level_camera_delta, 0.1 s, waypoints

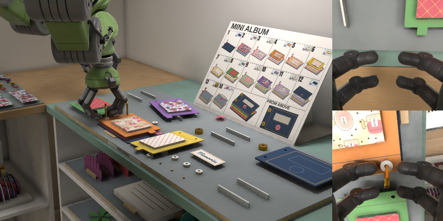R -176 447 1262, 0 100 1, -89 0 -46, 23, tips 18 -20 131, 18 19 131, -18 20 131, -18 -19 131. L -217 389 1517, 0 100 0, -82 0 -57, 23, tips 18 20 131, 18 -19 131, -18 -19 131, -18 20 131. Base. Camera 1277, 0 32 95, 100 -1 0

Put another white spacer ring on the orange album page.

R504451494500499499501t500499501i500500500m500500500r500500500 L500500500500500500500t500500500i500500500m500500500r500500500 B500500500
